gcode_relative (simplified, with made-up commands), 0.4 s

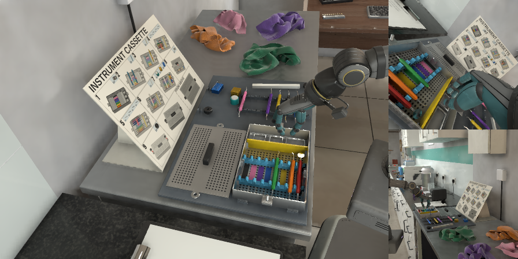R 366 194 86, 1 2 -100, 96 29 1, 12, tips 12 27 105, 18 51 106, 4 52 105. Base. Camera 189 779 642, 48 -57 -67, -82 -56 -11

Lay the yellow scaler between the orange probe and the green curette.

G91 G1 X30.3 Y-56.2 Z0.1 A0.6 B-2.7 C0.1 S12.2
